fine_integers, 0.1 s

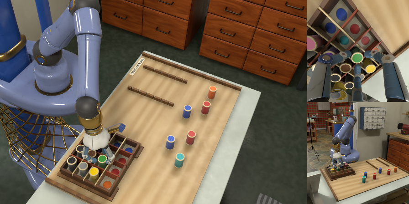R 444 -238 81, 16 -1 -99, 28 -96 6, 39, tips 0 -28 146, 23 13 146, -25 13 146. Base. Camera 849 -806 1172, -25 61 -75, 90 43 6
44438,-23841,8118,30639,4461,2423,3896,0,-2785,14641,2301,1308,14581,-2475,1334,14606,0,0,0

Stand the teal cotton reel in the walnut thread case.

46355,-22515,9998,30715,4465,2349,4277,0,-2985,14641,2517,1461,14580,-2541,1494,14605,-2,7,1
